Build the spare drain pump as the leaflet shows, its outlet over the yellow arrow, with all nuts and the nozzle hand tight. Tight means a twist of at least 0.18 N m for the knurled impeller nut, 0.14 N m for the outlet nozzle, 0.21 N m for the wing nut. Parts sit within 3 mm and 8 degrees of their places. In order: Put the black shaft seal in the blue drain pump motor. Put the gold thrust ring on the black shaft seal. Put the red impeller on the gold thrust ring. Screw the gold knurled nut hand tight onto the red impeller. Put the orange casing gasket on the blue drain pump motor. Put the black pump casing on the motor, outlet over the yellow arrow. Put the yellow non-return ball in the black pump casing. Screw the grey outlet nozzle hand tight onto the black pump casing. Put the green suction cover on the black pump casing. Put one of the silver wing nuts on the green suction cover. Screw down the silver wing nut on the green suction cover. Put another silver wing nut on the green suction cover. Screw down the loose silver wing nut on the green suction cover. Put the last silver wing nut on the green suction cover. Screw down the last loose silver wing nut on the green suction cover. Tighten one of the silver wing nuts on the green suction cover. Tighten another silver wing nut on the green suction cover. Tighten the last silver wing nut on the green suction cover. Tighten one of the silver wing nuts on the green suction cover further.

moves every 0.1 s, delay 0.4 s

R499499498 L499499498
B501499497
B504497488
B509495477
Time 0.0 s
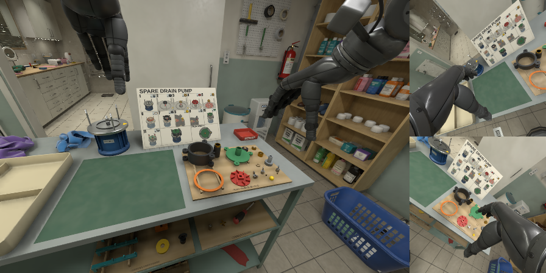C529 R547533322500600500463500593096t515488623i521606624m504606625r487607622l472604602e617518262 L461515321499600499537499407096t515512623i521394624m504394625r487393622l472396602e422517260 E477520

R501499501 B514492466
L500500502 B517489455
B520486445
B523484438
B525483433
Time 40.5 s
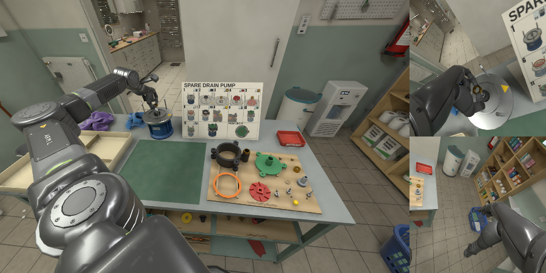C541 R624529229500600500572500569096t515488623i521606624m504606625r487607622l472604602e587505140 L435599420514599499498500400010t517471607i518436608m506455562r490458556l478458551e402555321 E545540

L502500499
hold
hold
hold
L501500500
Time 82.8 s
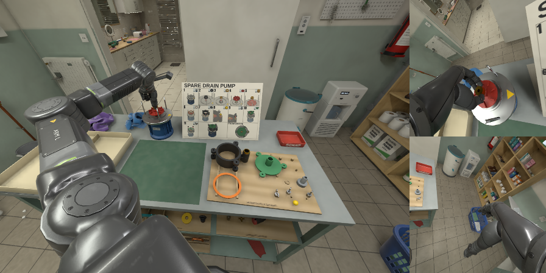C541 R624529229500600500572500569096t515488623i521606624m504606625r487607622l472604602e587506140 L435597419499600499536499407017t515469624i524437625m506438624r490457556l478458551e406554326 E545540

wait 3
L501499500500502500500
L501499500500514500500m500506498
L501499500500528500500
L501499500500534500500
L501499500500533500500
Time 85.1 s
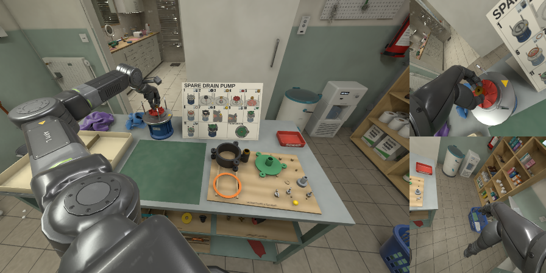C541 R624529229500600500572500569096t515488623i521606624m504606625r487607622l472604602e587506140 L435597419499600500485500401017t515469624i524437625m506438624r490457556l478458551e402552322 E545540

L502500508t500499500i500496501m500496501
L501500508i500496500m500496500
L502499508t500498499i500494500m500494500r500501501l500501501
L502500509t500502499i500488500m500489500r500500503
L502500509t500507499i500484501m500484501r500501504l501502505
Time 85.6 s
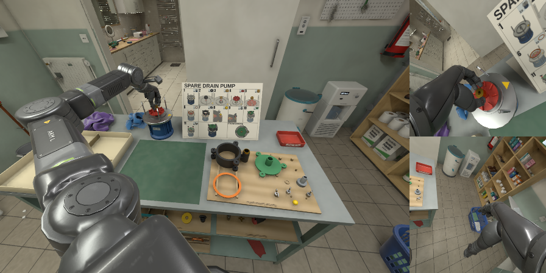C541 R624529229500600500572500569096t515488623i521606624m504606625r487607622l472604602e587505140 L435597421498600500485499401026t514477624i524437625m506437624r490457556l478458551e404553324 E545540

L502500509t501512499i500481501m501482501r500502507l500501503
L502500508t501516499i500481500m501481501l501501506
L501499508t501515499i500486500m500486500r500501505
L497499510l501501504
L494499512t500501501m500497500
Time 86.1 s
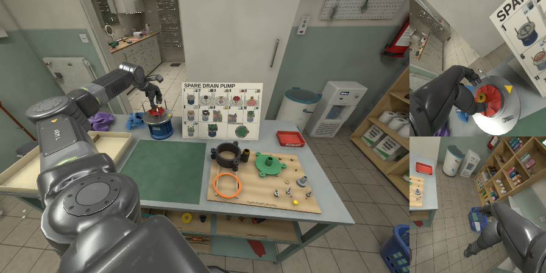C541 R624529229500600500572500569096t515488623i521606624m504606625r487607622l472604602e587505140 L436597424498600500485499401055t515491624i524421625m506421625r490458559l478460554e407554326 E545540

L495499513t499496501
L499498513t499492502
L506499512t499489502
L512500510t502489502
L516499506t505489502
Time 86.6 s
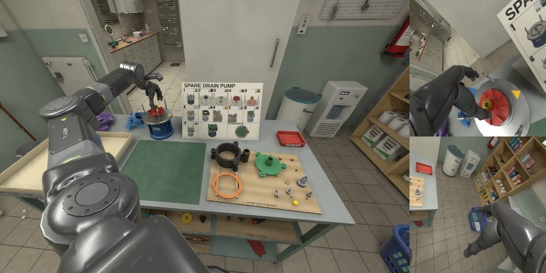C541 R624529229500600500572500569096t515488623i521606624m504606625r487607622l472604602e587506140 L434597429498600500485499401091t516510623i524404626m506404625r490460566l479461559e411555329 E545540

L517499501t508491502
L516499495t511495502
L514499490t514499501
L508500487t516505501
L499500486t512511499
